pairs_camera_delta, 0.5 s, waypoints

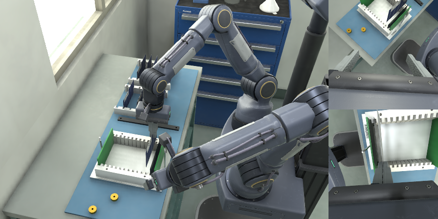R -39 85 1224, -2 78 63, -98 -15 16, 0. L 7 189 951, -23 29 93, 90 -29 31, 110. Base. Camera 1058, 0 -73 -68

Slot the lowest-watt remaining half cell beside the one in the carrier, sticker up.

R: position x=-1 y=+11 z=+4 rotation rx=-0.2 ry=-0.1 rz=+0.2 | L: position x=+0 y=+0 z=+0 | base forward=+0 left=+0 turn_left=+0.0
